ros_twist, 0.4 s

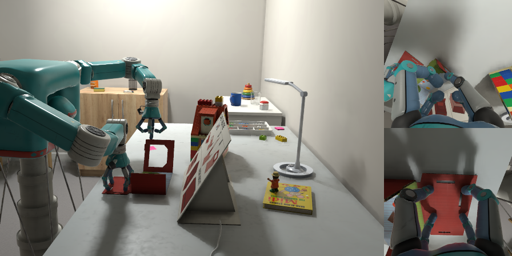R 333 -48 15, 0 1 -100, -72 69 0, 72, tips 0 -43 123, 41 0 123, 0 43 123, -42 0 123. L 417 204 133, 0 -20 -98, 0 98 -20, 5, tips 0 -1 124, 19 0 91, 0 -19 91, -19 0 91. Base. Camera 644 -1297 538, -4 97 -23, 100 4 2

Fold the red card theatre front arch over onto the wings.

right_twist: {linear: {x: 0.000, y: 0.000, z: 0.000}, angular: {x: 0.00, y: 0.00, z: 0.00}}
right_gripper: {position: 0.074}
right_thumb: {thumb_x: 0.000, thumb_y: 0.000, thumb_z: 0.000}
right_index: {index_x: 0.002, index_y: 0.000, index_z: 0.000}
right_middle: {middle_x: 0.000, middle_y: 0.000, middle_z: 0.000}
right_ring: {ring_x: -0.003, ring_y: 0.000, ring_z: 0.001}
left_twist: {linear: {x: 0.001, y: 0.010, z: -0.003}, angular: {x: -0.03, y: 0.01, z: 0.00}}
left_gripper: {position: 0.006}
left_thumb: {thumb_x: 0.000, thumb_y: 0.003, thumb_z: 0.000}
left_index: {index_x: 0.000, index_y: 0.000, index_z: 0.000}
left_middle: {middle_x: 0.000, middle_y: 0.000, middle_z: 0.000}
left_ring: {ring_x: 0.000, ring_y: 0.000, ring_z: 0.000}
cmd_vel: {linear: {x: 0.000, y: 0.000}, angular: {z: 0.000}}
